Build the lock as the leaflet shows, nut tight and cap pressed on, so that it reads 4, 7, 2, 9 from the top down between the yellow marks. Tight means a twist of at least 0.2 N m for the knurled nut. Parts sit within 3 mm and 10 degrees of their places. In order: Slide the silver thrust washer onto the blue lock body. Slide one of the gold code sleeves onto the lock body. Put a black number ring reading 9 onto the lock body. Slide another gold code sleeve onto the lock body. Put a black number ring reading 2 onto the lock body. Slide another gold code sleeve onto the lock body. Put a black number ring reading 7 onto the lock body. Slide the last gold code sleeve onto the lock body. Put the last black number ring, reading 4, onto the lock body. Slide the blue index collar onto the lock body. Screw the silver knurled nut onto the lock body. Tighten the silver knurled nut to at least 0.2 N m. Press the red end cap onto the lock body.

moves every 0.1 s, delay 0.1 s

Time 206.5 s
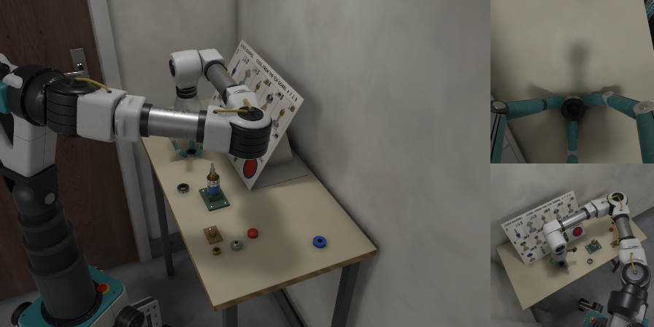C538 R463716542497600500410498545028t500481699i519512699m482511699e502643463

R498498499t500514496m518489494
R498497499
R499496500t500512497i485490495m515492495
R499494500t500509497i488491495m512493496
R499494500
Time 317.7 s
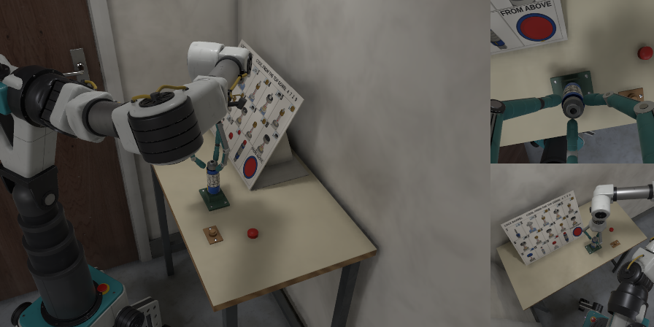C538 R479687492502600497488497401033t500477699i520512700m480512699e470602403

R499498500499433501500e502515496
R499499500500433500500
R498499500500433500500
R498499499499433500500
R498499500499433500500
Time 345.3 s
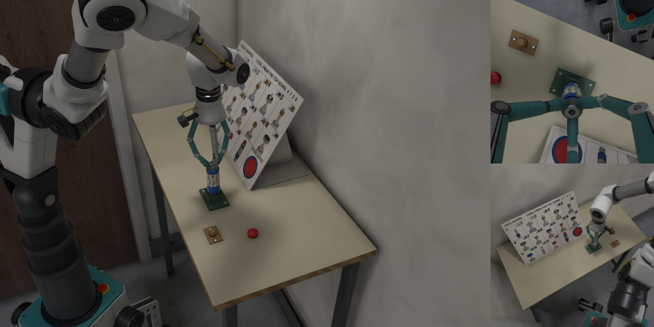C538 R482689489499600502475498597014t500486697i512506697m488507698e449556430

R498499500500514500500e508509490
R499499500500515500500e508511489
R499499500500516500500e509512489
R499499500500516500500e509512488
R499500500500516500500e509513488
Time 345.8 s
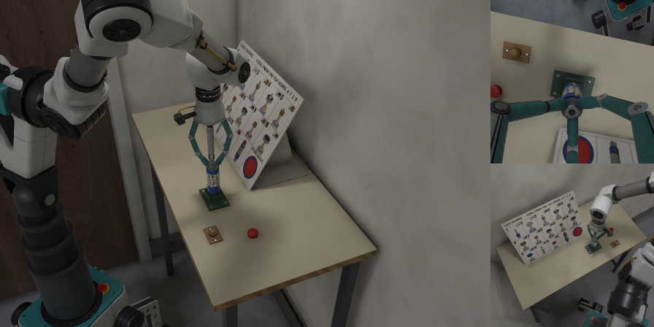C538 R482689488500600502495498600014t500486697i512506697m488507698e451559426

R499500500500515500500e509513488
R498500500500515500500t500526490i463483480m534476480e508514488
R498499500500515500500e508513489
R498500500500515500500
R498500500500515500500
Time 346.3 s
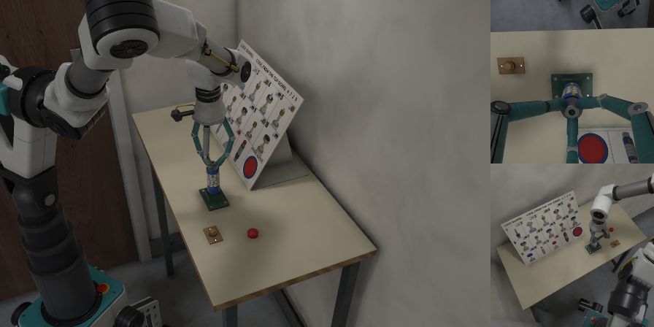C538 R482689488500600503520497598014t500486697i512506697m488507698e454564421

hold
R499500500500506499500t500529488i465480482m536480481
hold
hold
Rt500528488i465480481
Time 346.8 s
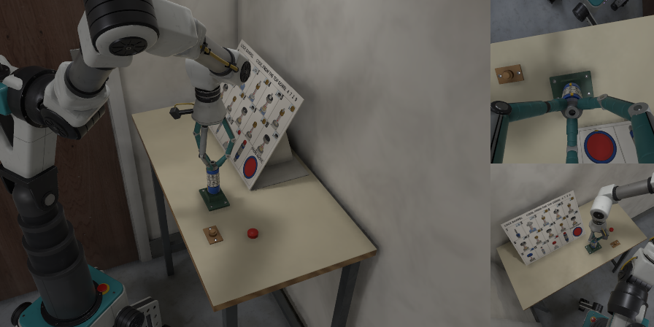C538 R481689488501600503529497596014t500487697i511507697m488507698e453563422

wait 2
Rt500521492i472485487m527483487
Rt500507498i490495497m510494497
Rt500499500i501500500m499500500
Rt500499500i501501500m499501500
Rt500499500i501501500m499501500
Rt500499500i502501500m498501500
Rt500494500i505504500m494503500
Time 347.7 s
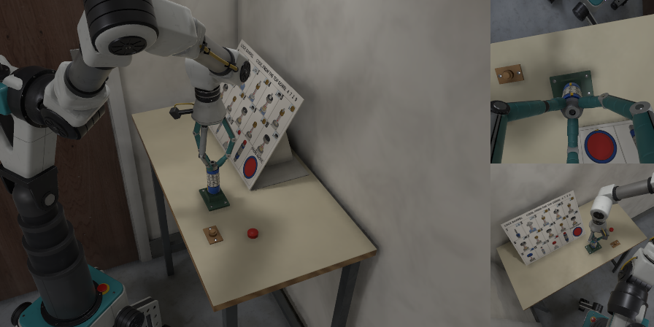C538 R481689488501600503529497596018t500485697i514507697m487509698e453563422

Rt500491501i508505501m492504501
Rt500492502i509506502m491505502
Ri504503502m496502502
Ri501501501m499500501
hold
hold
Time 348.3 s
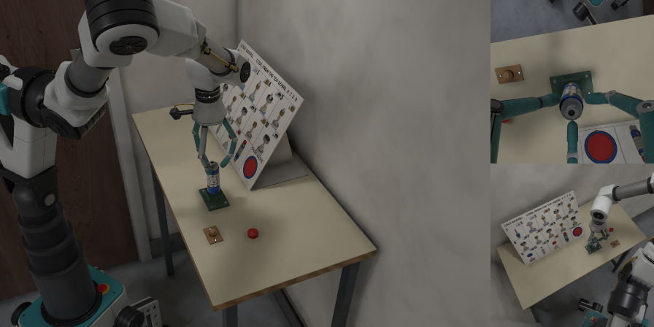C538 R481689488501600503529497596038t500475699i522513699m478513700e453563422

R499497500500494500500e504508494
R499495500499486500500
R499496500499468500500
R498497500499451500500
R498498500499438500500
R499499500499433500500
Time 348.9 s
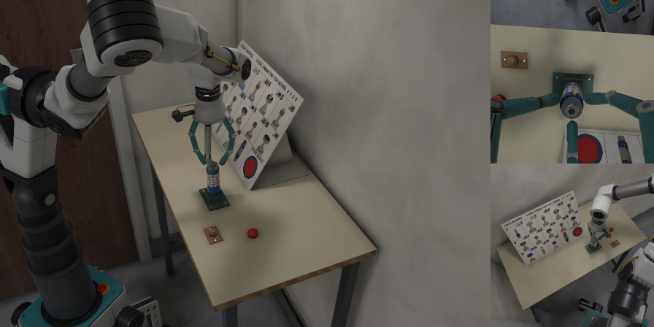C538 R482688488500600502498498600038t500475699i522513699m478513700e456568418

R499499500499432501500e517538477
R498499500499432501500
R498499500499432500500
R499499500499432500500
R499499500499431500500
